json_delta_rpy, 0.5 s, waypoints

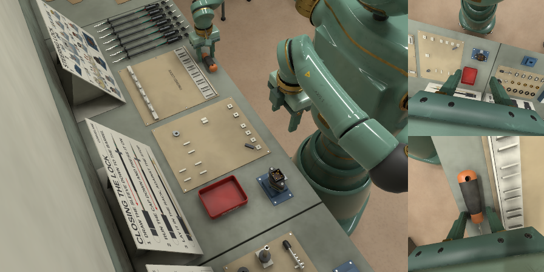R 312 -531 816, 1 5 -100, 100 -4 0, 44. L 377 60 1134, 0 0 -100, 0 100 0, 64. Base. Camera 793 515 1919, -22 -52 -82, -89 45 -5

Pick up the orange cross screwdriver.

{"right": {"position": {"x": 0.1, "y": 0.2, "z": 3.2}, "rotation": {"roll": 0.0, "pitch": 0.1, "yaw": -0.3}, "grip": 0.00}, "left": {"position": {"x": 0.2, "y": -0.1, "z": -0.1}}}
